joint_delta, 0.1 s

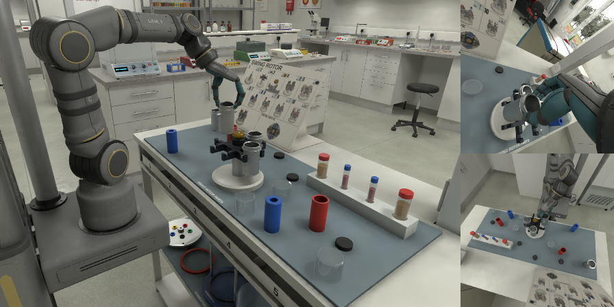R joints -33 -17 -16 111 -39 69 68, 411 -3 227, 0 0 -100, 74 -68 0, 37, tips 12 13 105, 18 62 105, 4 63 106. Torso joints 502. Base. Camera -64 -711 462, 51 75 -42, 83 -56 1

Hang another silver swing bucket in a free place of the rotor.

R502501503516497488515485t502523495i499486497m501491498
